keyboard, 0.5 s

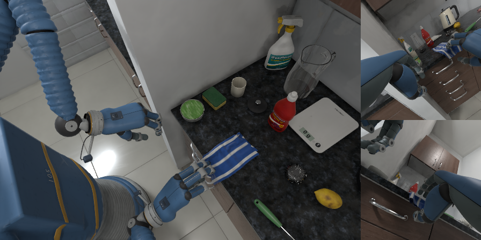R 2 881 238, 80 37 48, 32 -93 19, 73, tips 27 25 198, 42 125 200, 11 124 200, -18 65 106. L -210 829 402, 28 95 12, -88 31 -37, 34, tips 26 -45 198, 42 -105 200, 11 -104 199, -19 -64 106. Camera 865, -9 87 48, 99 10 0

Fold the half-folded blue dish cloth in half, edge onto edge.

R> d30 r2 w15
